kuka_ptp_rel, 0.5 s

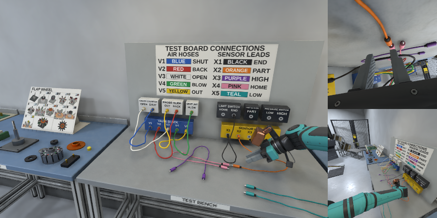R joints -3 1 113 57 61 -98, 686 199 53, 21 74 -64, -96 28 1, 27. Base. Camera -131 469 563, 94 14 -33, 14 -99 -1

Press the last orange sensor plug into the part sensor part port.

PTP_REL {A1 -1.16, A2 0.80, A3 -0.02, A4 -0.14, A5 1.14, A6 -2.67}
